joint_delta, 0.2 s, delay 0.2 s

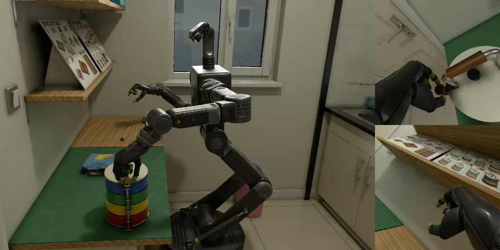R joints -5 29 34 121 100 -55 -48, 421 -318 240, 67 47 -57, 47 33 82, 26, tips 15 18 124, 15 75 125, 7 43 74, -10 40 66, -22 39 59. L joints 71 99 -71 82 95 -50 -2, 385 671 199, 0 0 -100, -96 -26 0, 17, tips 15 -25 124, 16 -69 125, 7 -44 69, -10 -41 63, -21 -41 56. Torso joints 271. Base. Camera 305 1635 700, -11 -94 -31, -99 11 3

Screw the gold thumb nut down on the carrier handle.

R500500500500500500500501t500500500i500500500m500500499r500500500l500500499 L500500500500500500500483t499484497i502516497m500500499r500500500l500500500 B500500500
